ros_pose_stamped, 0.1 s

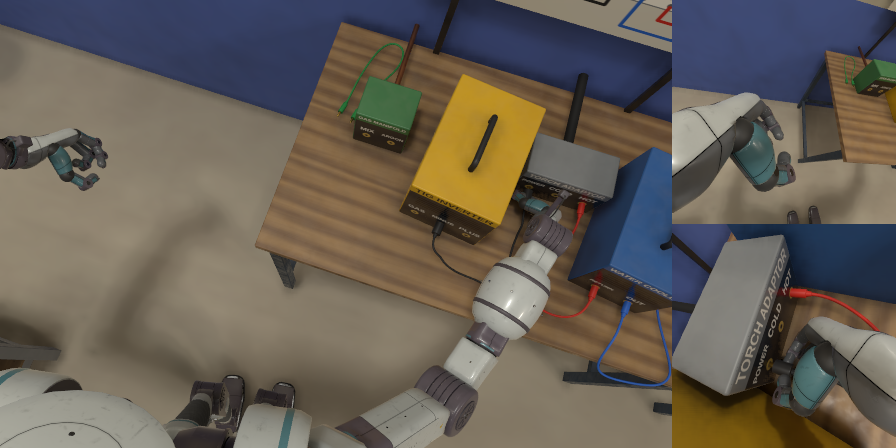R 722 -722 45, 66 43 -61, 0 -82 -57, 9, tips 25 36 133, 27 77 135, 9 55 78. L 541 320 269, -28 -61 -74, -91 -7 40, 13, tips 24 -35 133, 26 -82 135, 9 -55 93. Base. Camera 195 -239 1381, 27 1 -96, 14 -99 3
right_pose: {position: {x: 0.7222, y: -0.7223, z: 0.0452}, orientation: {x: -0.891, y: 0.105, z: -0.340, w: 0.281}}
right_gripper: {position: 0.0092}
right_thumb: {thumb_x: 0.0250, thumb_y: 0.0365, thumb_z: 0.1326}
right_index: {index_x: 0.0267, index_y: 0.0768, index_z: 0.1352}
right_middle: {middle_x: 0.0087, middle_y: 0.0554, middle_z: 0.0779}
left_pose: {position: {x: 0.5413, y: 0.3196, z: 0.2693}, orientation: {x: 0.726, y: -0.587, z: 0.086, w: 0.347}}
left_gripper: {position: 0.0131}
left_thumb: {thumb_x: 0.0244, thumb_y: -0.0347, thumb_z: 0.1335}
left_index: {index_x: 0.0259, index_y: -0.0817, index_z: 0.1354}
left_middle: {middle_x: 0.0088, middle_y: -0.0546, middle_z: 0.0930}
base: {forward: 0.0000, left: 0.0000, turn_left: 0.000}

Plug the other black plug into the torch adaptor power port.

right_pose: {position: {x: 0.7279, y: -0.7236, z: 0.0461}, orientation: {x: -0.892, y: 0.105, z: -0.339, w: 0.280}}
right_gripper: {position: 0.0000}
right_thumb: {thumb_x: 0.0261, thumb_y: 0.0451, thumb_z: 0.1304}
right_index: {index_x: 0.0287, index_y: 0.0668, index_z: 0.1302}
right_middle: {middle_x: 0.0087, middle_y: 0.0554, middle_z: 0.0780}
left_pose: {position: {x: 0.5414, y: 0.3197, z: 0.2693}, orientation: {x: 0.726, y: -0.587, z: 0.086, w: 0.348}}
base: {forward: 0.0001, left: 0.0000, turn_left: 0.000}
